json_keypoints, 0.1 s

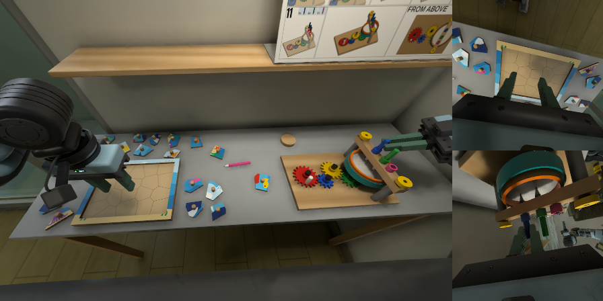R 474 -456 905, 27 83 -49, -95 31 0, 11. L 393 238 892, 0 0 -100, 0 100 0, 45. Base. Head -3 52. Camera 211 -4 1237, 62 -3 -78, -5 -100 0
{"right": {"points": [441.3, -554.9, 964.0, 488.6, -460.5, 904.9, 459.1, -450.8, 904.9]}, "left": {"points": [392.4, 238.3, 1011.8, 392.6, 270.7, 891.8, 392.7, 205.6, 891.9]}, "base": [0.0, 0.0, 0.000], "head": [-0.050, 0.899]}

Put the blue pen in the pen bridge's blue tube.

{"right": {"points": [440.6, -554.8, 964.1, 494.8, -462.8, 904.8, 451.0, -448.4, 904.9]}, "base": [-0.1, 0.1, 0.000], "head": [-0.052, 0.899]}
